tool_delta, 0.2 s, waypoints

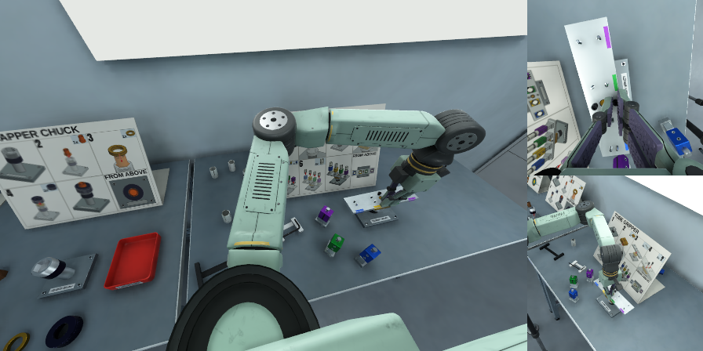R 383 452 307, 0 100 0, 6 1 -100, 7. Base. Head -12 48. Camera 545, 0 74 67, 100 0 0

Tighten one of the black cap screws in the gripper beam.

R501500500499500551499 B500500500 E500500
